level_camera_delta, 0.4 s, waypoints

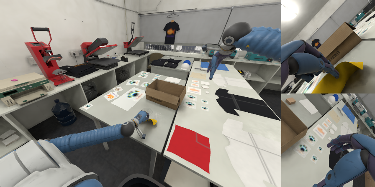R 437 220 561, 0 100 0, 49 0 87, 116, tips 15 -27 139, 23 111 142, 6 111 142, -11 112 137. L 52 582 527, 39 74 55, -43 67 -61, 0, tips 17 -33 144, 15 -48 142, 7 -38 70, -9 -36 58. Camera 649, 0 54 84, 100 1 0

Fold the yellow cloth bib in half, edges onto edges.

R501500500 L488521483507500495500t501466493i506529483m500500498r500500500
